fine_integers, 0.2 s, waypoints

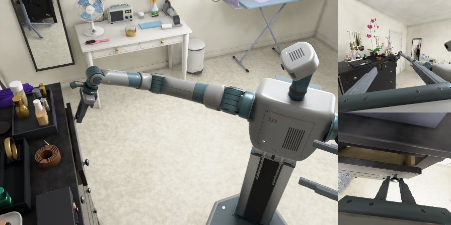R 305 -943 41, 32 -33 -89, -71 -70 1, 33. L 457 70 397, -13 -99 -7, -98 12 15, 128. Camera 1119 -62 1085, -67 -31 -67, -42 91 0
30505,-94304,4083,26597,-11056,6397,3256,45749,7030,39672,12420,-12133,9716,12800

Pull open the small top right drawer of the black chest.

26743,-90407,4137,26707,-11053,6366,21,45727,7113,39669,12405,-12130,9733,12800
